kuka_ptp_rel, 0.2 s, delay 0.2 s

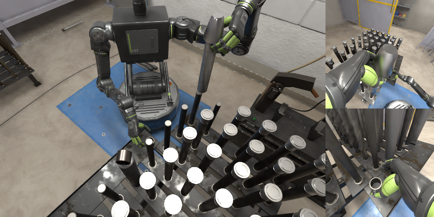R joints 12 11 -29 107 4 -62 66, 497 -26 86, 20 58 -79, 95 -32 0, 73, tips 15 3 124, 21 91 126, 4 91 125, -12 92 122, -28 94 108. L joints 82 60 -15 104 104 -101 63, 380 257 584, -3 -71 -71, -100 4 -1, 41, tips 15 -20 124, 20 -76 125, 4 -76 126, -13 -71 121, -28 -88 110. Torso joints 55. Camera 912 14 963, -56 7 -82, 11 99 0

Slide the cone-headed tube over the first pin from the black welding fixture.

R: GRIP(73.6)
L: PTP_REL {A1 -1.76, A2 0.60, A3 0.96, A4 -0.07, A5 0.81, A6 0.90, A7 -0.14}
L: GRIP(25.6)
